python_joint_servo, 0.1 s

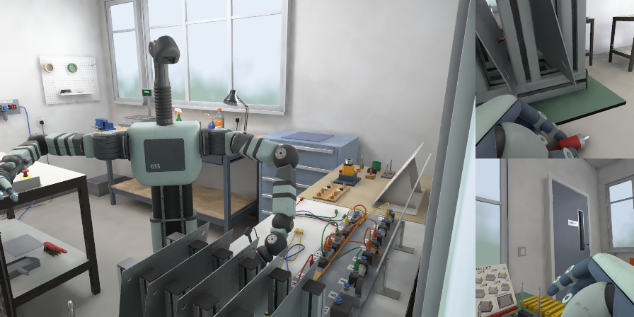R joints 90 114 82 121 -3 -13 -43, 446 -389 317, 56 72 -41, 81 -37 46, 17, tips 12 19 104, 13 60 105, 6 36 62, -8 34 55. L joints 91 47 31 84 -20 -36 -53, 452 181 11, -41 -56 -72, -78 62 -3, 3, tips 15 -28 105, 13 -51 106, 5 -37 62, -8 -34 56. Torso joints 791. Base. Camera 1344 115 632, -96 12 -25, 13 99 -1
right.servo_j([1.572, 1.990, 1.434, 2.112, -0.048, -0.235, -0.749])
right.gripper.move(0.017)
right.move_thumb(0.012, 0.019, 0.104)
right.move_index(0.013, 0.060, 0.105)
right.move_middle(0.006, 0.036, 0.062)
right.move_ring(-0.008, 0.034, 0.055)
left.servo_j([1.597, 0.817, 0.544, 1.464, -0.342, -0.633, -0.928])
left.gripper.move(0.003)
left.move_thumb(0.015, -0.028, 0.105)
left.move_index(0.013, -0.051, 0.106)
left.move_middle(0.005, -0.037, 0.062)
left.move_ring(-0.008, -0.034, 0.056)
torso.move(0.791)
base.move(0.000, 0.000, 0.000)

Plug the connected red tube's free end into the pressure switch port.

right.servo_j([1.572, 1.988, 1.436, 2.112, -0.046, -0.234, -0.748])
right.move_index(0.012, 0.059, 0.105)
right.move_middle(0.006, 0.036, 0.061)
left.servo_j([1.588, 0.813, 0.543, 1.459, -0.339, -0.632, -0.927])
left.gripper.move(0.000)
left.move_thumb(0.015, -0.045, 0.098)
left.move_index(0.016, -0.033, 0.098)
left.move_middle(0.005, -0.036, 0.060)
left.move_ring(-0.008, -0.034, 0.053)
